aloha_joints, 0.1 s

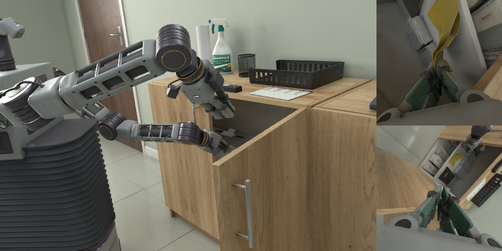R joints 97 30 -65 27 -79 85 -161, 827 -358 858, 38 53 -76, 22 75 63, 5. L joints 48 -8 -29 49 -39 -75 157, 824 145 546, 63 57 -53, -48 -25 -84, 2. Torso joints 6. Camera 850 -1162 1091, -13 94 -31, 99 11 -11
[0.831, -0.142, -0.508, 0.859, -0.683, -1.310, 2.738, 0.02, 1.686, 0.530, -1.134, 0.469, -1.378, 1.490, -2.814, 0.04, 0.006]

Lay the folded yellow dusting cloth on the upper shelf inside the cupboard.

[0.851, -0.149, -0.547, 0.807, -0.706, -1.343, 2.645, 0.00, 1.686, 0.530, -1.134, 0.469, -1.378, 1.490, -2.814, 0.07, 0.006]
